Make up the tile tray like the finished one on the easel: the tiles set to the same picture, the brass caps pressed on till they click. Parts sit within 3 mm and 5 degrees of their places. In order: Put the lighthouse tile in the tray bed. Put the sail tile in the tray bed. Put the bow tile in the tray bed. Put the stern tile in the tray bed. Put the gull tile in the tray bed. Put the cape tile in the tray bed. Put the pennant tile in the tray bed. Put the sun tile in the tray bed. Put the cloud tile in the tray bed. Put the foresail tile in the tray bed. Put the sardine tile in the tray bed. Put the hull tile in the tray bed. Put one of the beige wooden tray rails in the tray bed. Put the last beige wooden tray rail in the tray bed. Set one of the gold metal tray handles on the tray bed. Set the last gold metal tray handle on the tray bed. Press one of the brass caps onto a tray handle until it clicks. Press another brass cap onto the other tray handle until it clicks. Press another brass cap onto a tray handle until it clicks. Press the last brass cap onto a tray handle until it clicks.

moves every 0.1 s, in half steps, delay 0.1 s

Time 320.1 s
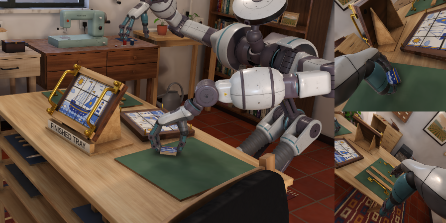C520 R465605816500600500428500431119t521486652i530630654m506630655e522604928 L514670630500600500600500495054t521481653i530407655m506407654e651595622

L511498514500462500500
L511498517500462500500e507504499
L514498517500464500500e506516498
L515500516500464500500
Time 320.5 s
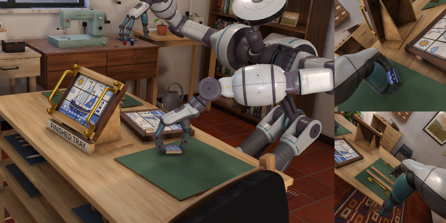C520 R465605816500600500428500431119t521486652i530630654m506630655e522604928 L517670633499600500597501526054t521481653i530407655m506407654e655594622

L514502515499464498500
L510498515499464498500
L508498517500464500500
L511500517500462500500
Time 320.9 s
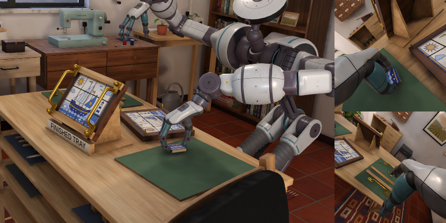C520 R465605816500600500428500431119t521486652i530630654m506630655e522604928 L519670636500600500586501551054t521481653i530407655m506407654e653594622

L511500517499464498500e473492501
L509500518499464498500e468486502
L508500519499464498500e466488501
L509502518499464498500e466490501
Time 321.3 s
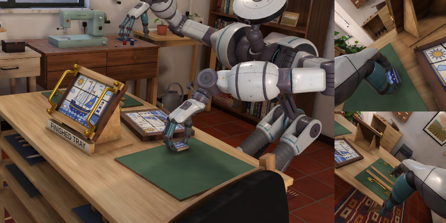C520 R465605815500600500428500431119t521486652i530630654m506630655e522604928 L521670640499600500571501570054t521481653i530407655m506407654e649593622

L511500517499464498500e460488504
L509502518500464497500e457490503
L508500519500464497500e455490504
L508502519500464497500e454492506
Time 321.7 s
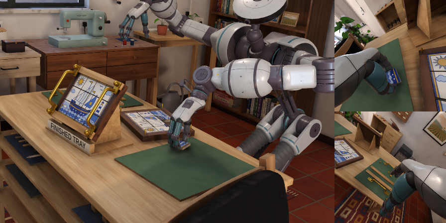C520 R465605815500600500428500431119t521486652i530630654m506630655e522603928 L523670643499600499550501587054t521481653i530407655m506407654e642591623

L508500519499462498500e454492506
L508498519499462498500e452488507
L509502518500464497500
L506500518500468497500
